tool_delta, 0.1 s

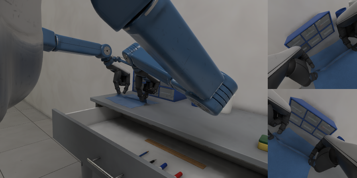R 65 258 1005, -4 100 4, 74 0 67, 0, tips 22 59 174, 25 78 176, 9 64 89, -14 61 79, -31 59 72. L -64 256 1160, 4 100 -3, -74 1 -67, 8, tips 22 -46 176, 23 -88 177, 9 -62 101, -15 -59 88, -31 -56 80. Camera 449, 1 20 98, 100 -5 0

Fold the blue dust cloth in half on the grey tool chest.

R500500494500500500500t503529488i503472487m500500500r500500500l501500500 L500500497500500500513t500509501i499492501m500500503r500500503l500500502
